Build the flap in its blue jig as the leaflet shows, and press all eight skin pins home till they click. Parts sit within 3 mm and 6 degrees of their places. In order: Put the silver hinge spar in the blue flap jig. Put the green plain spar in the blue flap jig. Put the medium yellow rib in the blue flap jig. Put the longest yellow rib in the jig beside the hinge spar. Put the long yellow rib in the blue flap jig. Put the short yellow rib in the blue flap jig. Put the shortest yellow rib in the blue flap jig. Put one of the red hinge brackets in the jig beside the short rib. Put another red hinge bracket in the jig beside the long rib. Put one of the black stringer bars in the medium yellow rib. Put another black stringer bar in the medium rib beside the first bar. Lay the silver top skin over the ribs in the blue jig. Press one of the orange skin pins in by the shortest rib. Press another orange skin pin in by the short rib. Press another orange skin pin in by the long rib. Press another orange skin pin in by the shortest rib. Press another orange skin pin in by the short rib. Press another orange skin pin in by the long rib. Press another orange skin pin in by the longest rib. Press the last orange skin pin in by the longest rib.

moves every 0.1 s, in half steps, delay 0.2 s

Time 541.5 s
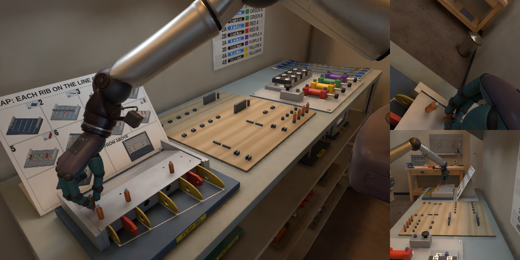C528 R441590350502600500433501425002t515538624i524557625m506553625r490542558l479541553e533495385

R502502500m500491496r500501498
Rt503522490l500500499
R504504500m499491496
R504506498i496484493
R504508498
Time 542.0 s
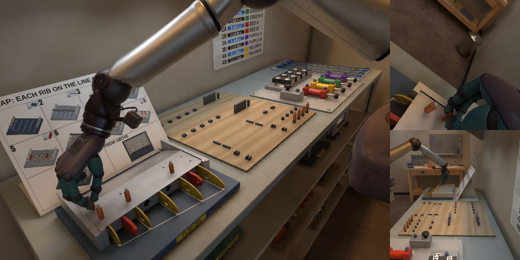C528 R441590350501600500433501425000t515541623i525557625m507552625r490543556l478541552e533495385

R504508500i495483493m499495498l500500499
R502508502
Ri496487495m499492495
R502510504
R504510504
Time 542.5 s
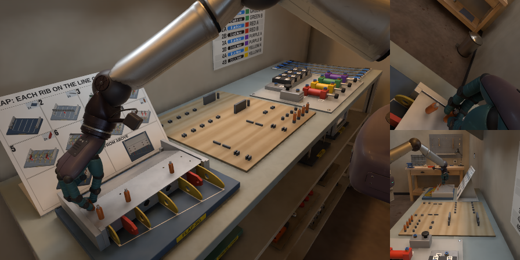C528 R441591350501600500433501425000t513543622i525557626m505549624r490543556l478541551e532496385

R504510502
R504510500
R502510500
R502512500
hold
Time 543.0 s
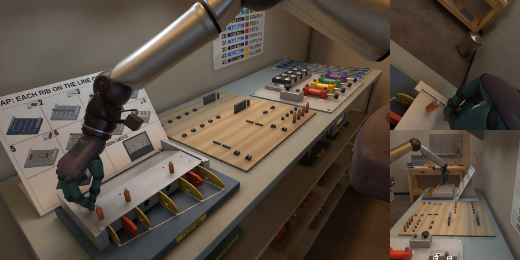C528 R441591350501600500433501425000t513547621i525554625m505548623r490543556l478541551e532496385

R504514500
hold
R504514500
hold
R504514500
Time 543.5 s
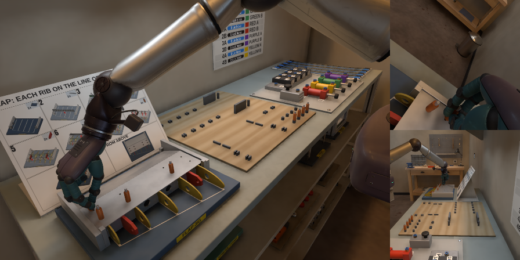C528 R441592350501600499433500425000t513547621i525553624m505548622r490543556l478541551e532497385

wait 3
R504510500
R504510502
hold
R506510502
R506510502
hold
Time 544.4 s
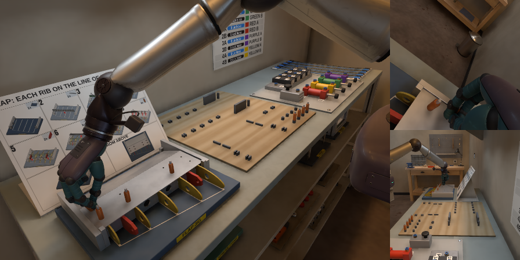C528 R441592351501600499433500425000t514548620i524550623m505548622r490543556l478541551e532497385

R506506502
R506506502
R506506504
R506504502t503513494
hold
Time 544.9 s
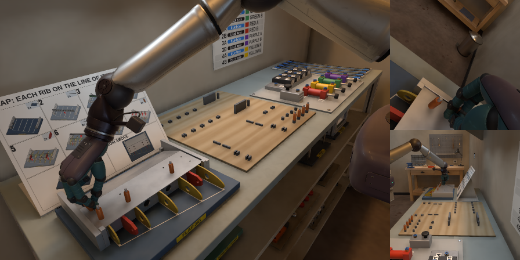C528 R442593351501600500433501425000t515549620i524550623m505548622r490543556l478541551e532497386

hold
hold
Rt502508497i498496499m501495498
R504502502t502505498i499498499m501497499
R506500502t501503499m500498499
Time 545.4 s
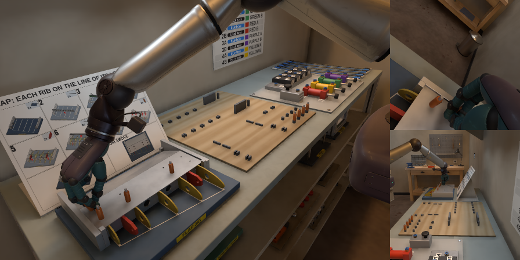C528 R442593351501600500433501425000t515549620i523549623m505548622r490543556l478541551e533497386

R506502504t501502500i499499500m500498500
R508500504t501501500
Rt501500500i499500500m500498500
R508500504t501500500i499499500
R508500506
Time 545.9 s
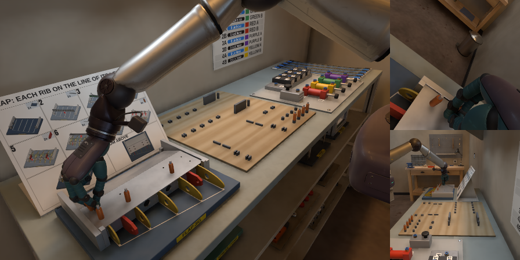C528 R443593352501600500433501425000t515548621i524551624m506549624r490543556l478541551e533496386

R502498500t501499501
hold
Rt501500500
hold
hold
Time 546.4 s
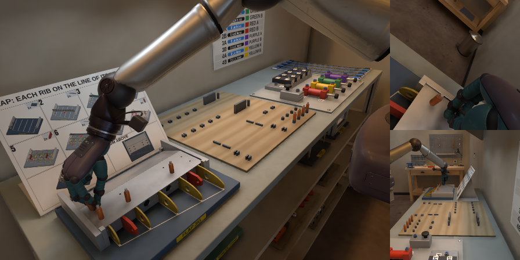C528 R443593352501600500433501425000t515547622i523551624m505549624r490543556l478541551e533496386

hold
R504498500
R504498502l501500501
hold
R506498504m501499500
R506498504t501499501r500500501
R508498504
R508498504
R508498506t501500500
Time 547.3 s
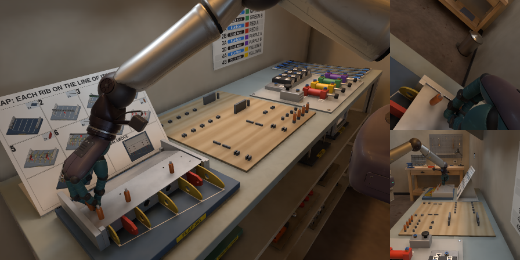C528 R443593352502600500433501425000t515547622i523551625m506549624r490543557l478541551e533496387

R508498506m500497499
R508498506
R508498506
R508498506
hold
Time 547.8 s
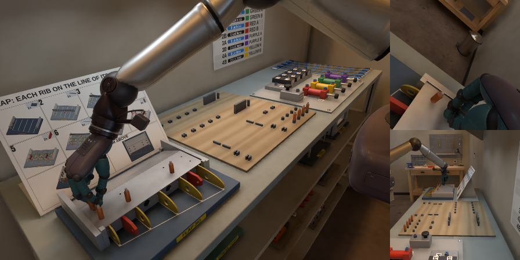C528 R444593353501600500433501425000t515548622i524551625m506550625r490543557l478541552e534495387

hold
hold
hold
hold
hold
R504498498
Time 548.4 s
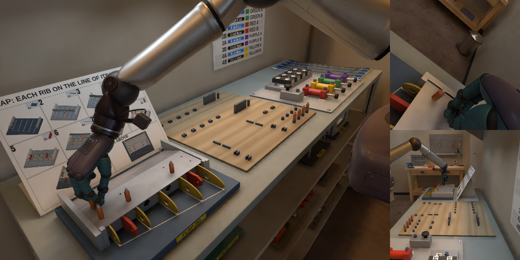C528 R444593354502600500433501425000t515548622i524551625m506550625r490543557l478541552e534495388

R502500498
hold
hold
R504502500
hold
hold
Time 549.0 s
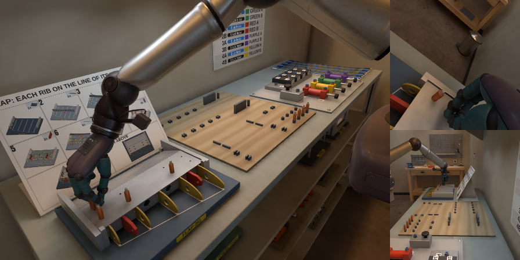C528 R444593354501600500433501425000t515547622i523551625m506549625r490543557l478541552e534495388

hold
R506502502
hold
hold
R504502500
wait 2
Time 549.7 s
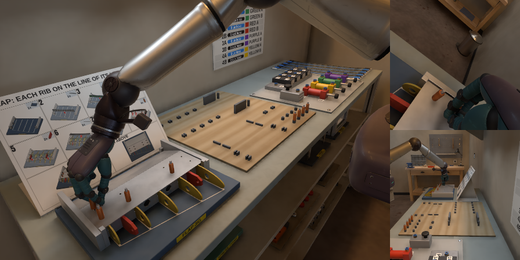C528 R444593354501600500433501425000t515547622i523551625m506549625r490543557l478541552e534495388

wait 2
R504504500
hold
R502506500
hold
R502504498
hold
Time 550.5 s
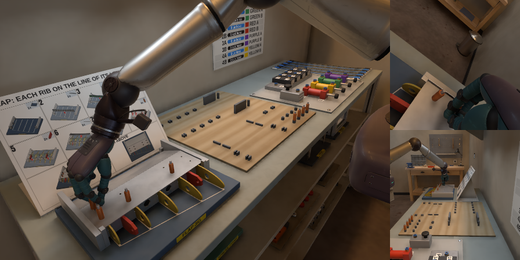C528 R444593354501600500433501425000t515547622i523551625m506549625r490543557l478541552e534496388

R504504500
hold
R504506500
hold
hold
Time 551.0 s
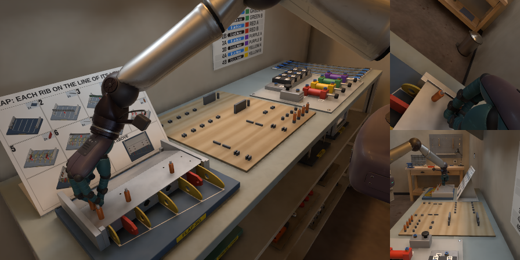C528 R444593354501600500433500425000t515547622i523550625m506549625r490543557l478541552e534496388

R504504500
hold
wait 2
R504504500504500496500
R504502500508500494500
R504502500511500489500
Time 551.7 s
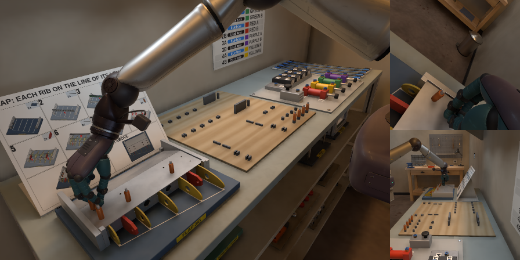C528 R444593354501600500433500425000t515547622i523550624m506549625r490543557l478541552e534496388

R504502500513500487500
R504502500515500487500
R504502500515500487500
R504502498517500487500
R502500500517500485500
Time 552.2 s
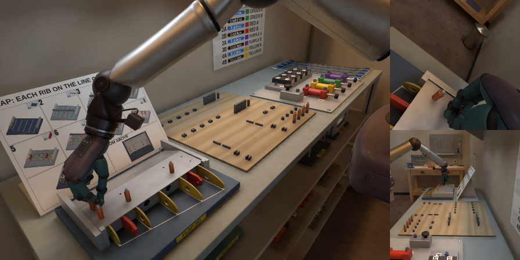C528 R444593354508600506434510426000t515547622i523550624m506549625r490543557l478541552e532495383

R502500500515500487500
R502500500513500487500
R504500502511500489500
R504500500510500492500
hold
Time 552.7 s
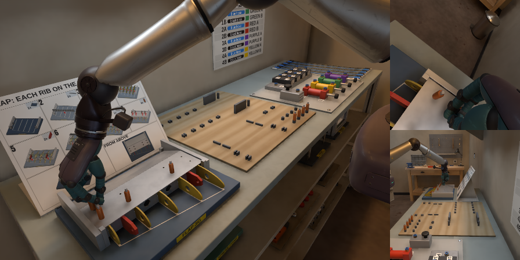C528 R444592354516598516435522427000t515547622i523550624m506549625r490543557l478541552e530495375

hold
hold
hold
R506504502
R506508502
R506510502
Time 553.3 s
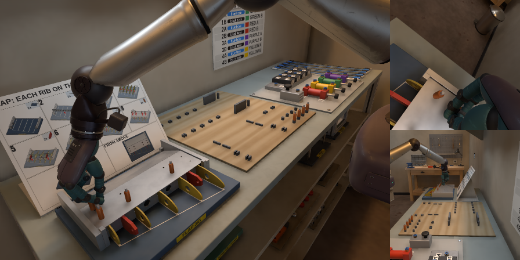C528 R444592354518597519435526428000t515547622i523550624m506549625r490543557l478541552e529496372

R506510504
R506512504
hold
R506512502
hold
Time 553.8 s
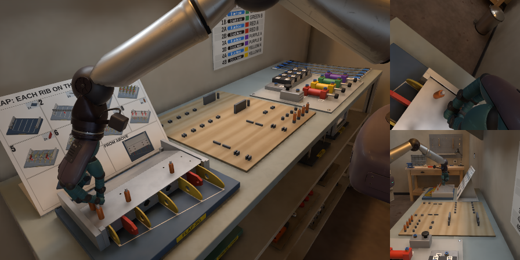C528 R444592354518597518435526428000t515547622i523550624m506549625r490543557l478541552e529496373

R506510502
R506510502
R506512502
hold
R506512502
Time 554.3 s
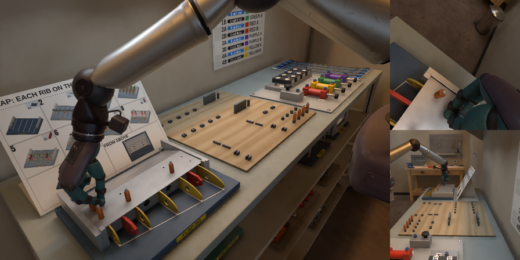C528 R444593354518597518435526428000t515547622i523550624m506549625r490543557l478541552e528496373

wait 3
R506508504
R506506502
R506502504
R506498504
R508496506
R508494506
R510492506
R510490506
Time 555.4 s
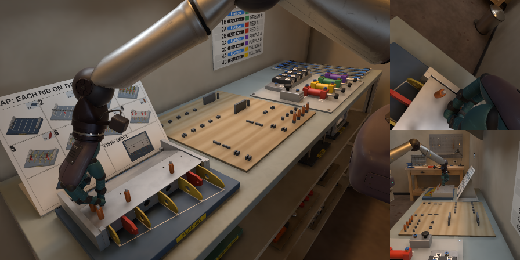C528 R444593354518597518435526428000t515547622i523550624m506549625r490543557l478541552e528496373

R510488507
R508486508
R508486508
R508486508
R508484508
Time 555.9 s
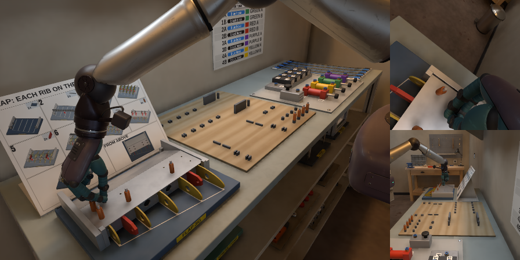C528 R445592355519596519435527428000t515547622i523551625m506548624r490543557l478541552e529494373

R508484508
R506486506
hold
hold
hold
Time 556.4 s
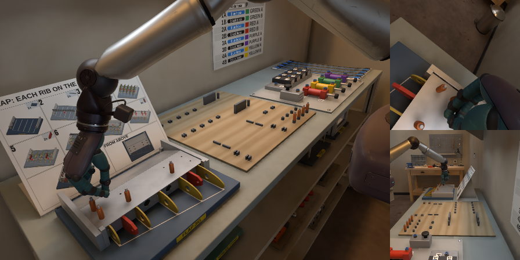C528 R446589356519596519436527428000t515547622i523551625m506548624r490543557l478541552e531492374

R504490500
R506480500
R506468500
R510458506m500499499r500499500
R527454521500504500500t501497501i500501500m500502500r500499501l500500501
R546456540500508502500t500492502i500505501m500507501r500497504l500499503
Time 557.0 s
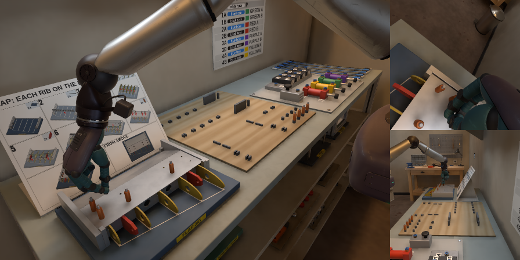C528 R447587357519596519436527428000t515547622i523551625m506548624r490543557l478541552e532491374

R569464559500514504500t500483502i501507500m500511501r500498507l501498506
R584472570500518504500t500484502i501508500m500511501r500499506
R598484581500524504500i500509500m500510500r500500504l500499504
R609494589500530504500t500496500r500500502
R615500592500534506500
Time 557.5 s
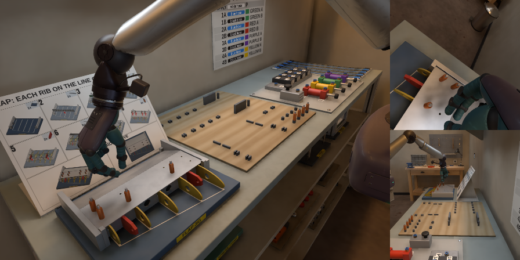C528 R455580364518597518431526432010t515533624i524558625m506559625r490540564l479539557e540480378

R619502592500534506500
R617502592500534506500
R617500590500534506500
R617502590500534506500
R619502590500534506500
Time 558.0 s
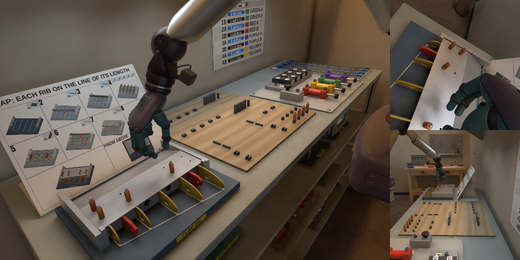C528 R476579381518597514417523448020t515529624i523564625m506565625r490540566l478539559e557467386

R621502590500534506500
R621502592500536506500
R619502594500536506500
R619504596500534506500
R617508598500534506500
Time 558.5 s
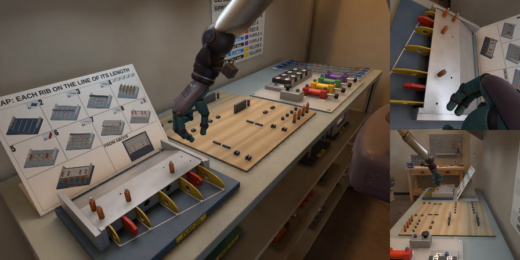C528 R499580398516598510407519469020t515529624i523564625m506565625r490540566l478539559e574460391

R619508600500534506500
R619508598500534506500e587496526
R619504596500534506500e589498522
R619504594500534506500e589500518
R619504594500534506500e589504518
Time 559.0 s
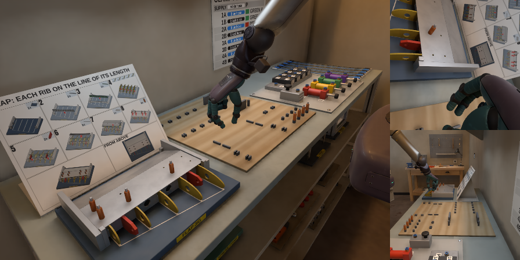C528 R519581415514599507402515489020t515529624i523564625m506565625r490540566l478539559e592457397

R619504592500534506500
R619506592500536506500
R619504592500536506500
R619504594500536506500
R617500594500534506500
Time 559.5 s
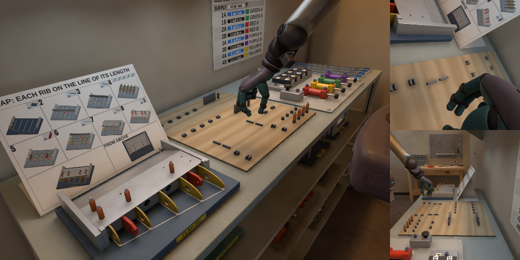C528 R544582435511599504402510514020t515529624i523564625m506565625r490540566l478539559e609458400

R617500592500534506500
R617500592500534506500
R617504590500534506500
R617506592502534506500
R615506592502534506500
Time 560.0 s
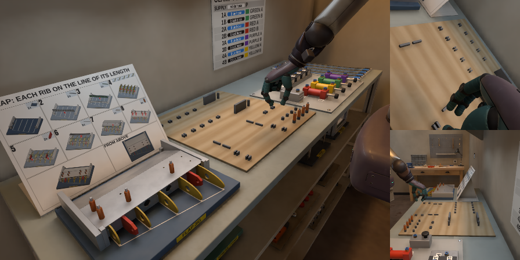C528 R567583453507600501407506537020t515529624i523564625m506565625r490540566l478539559e624461401

R613506593502534506500e543526514
R611510591500534506500
R602518583500528506500
R594530573500522504500
R581538562500516502500
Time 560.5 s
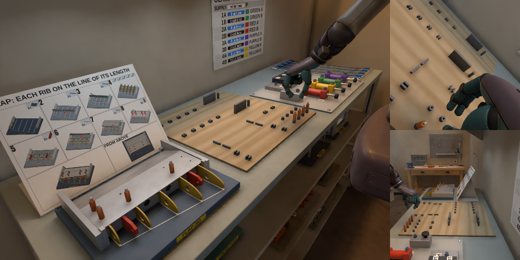C528 R588584471503600501418502557020t515529624i523564625m506565625r490540566l478539559e634466404

R569542553500512502500
R548542538
R531540522502504500500
R514538509
R506536504
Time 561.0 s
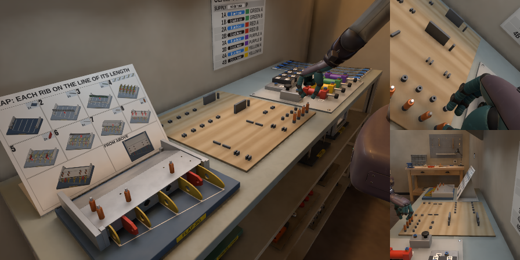C528 R604591484501600500425500566020t515529624i523564625m506565625r490540566l478539559e641475409

R500534500
R498532500
R500526498
R500518498
hold
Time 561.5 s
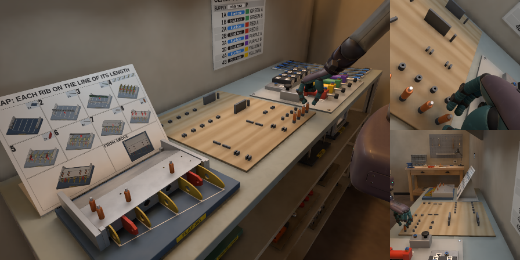C528 R606598485501600501426500567020t515529624i523564625m506565625r490540566l478539559e645481413

R500504496
hold
hold
hold
hold
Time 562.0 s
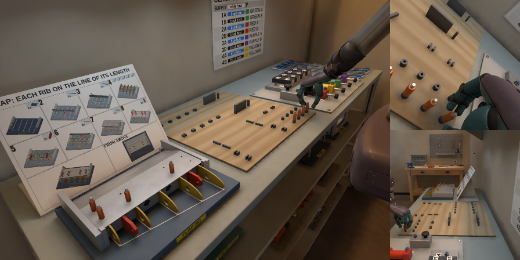C528 R606601485501600501426500567020t515529624i523564625m506565625r490540566l478539559e646483414

hold
R498498496
R496498496
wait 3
Rt500502500i500498500m500497500
R498498498498502502500t500504500i500499500m500499500
Rt500505500i500496500m500496500
Rt500504500i500496500m500496500
